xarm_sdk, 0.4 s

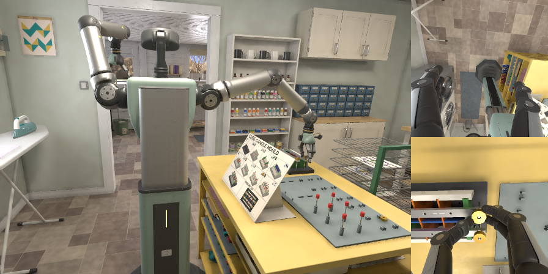R 81 -859 948, 1 0 -100, -100 -4 -1, 17, tips 0 -19 145, 23 13 145, 0 16 146, -23 77 145. L 507 225 1362, 0 0 -100, 0 -100 0, 126, tips 0 76 145, 23 -74 147, 0 -74 147, -23 -74 147. Base. Camera -1130 69 1432, 93 -24 -26, -24 -97 3
right.set_servo_cartesian([80.7, -859.3, 948.3, -179.6, -0.1, -87.8])
right.set_gripper_position(114)
right.move_thumb(0.0, -18.6, 144.9)
right.move_index(23.0, 12.6, 145.2)
right.move_middle(0.0, 16.1, 146.4)
right.move_ring(-23.0, 77.0, 144.8)
left.set_servo_cartesian([507.4, 224.5, 1361.9, -179.9, 0.0, -0.1])
left.set_gripper_position(850)
left.move_thumb(0.0, 75.7, 144.9)
left.move_index(23.0, -74.1, 146.5)
left.move_middle(0.0, -74.1, 146.5)
left.move_ring(-23.0, -74.1, 146.5)
base.move(0.0, 0.0, 0.0)

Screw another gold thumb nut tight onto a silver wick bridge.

right.set_servo_cartesian([88.4, -862.6, 948.6, -179.6, 0.0, -134.3])
right.set_gripper_position(12)
right.move_thumb(0.0, -8.3, 141.8)
right.move_index(23.0, 8.7, 143.2)
right.move_middle(0.0, 6.2, 142.5)
right.move_ring(-23.0, 77.1, 144.8)
left.set_servo_cartesian([507.6, 224.6, 1361.7, -179.9, 0.0, 0.0])
base.move(-0.1, 0.0, 0.0)
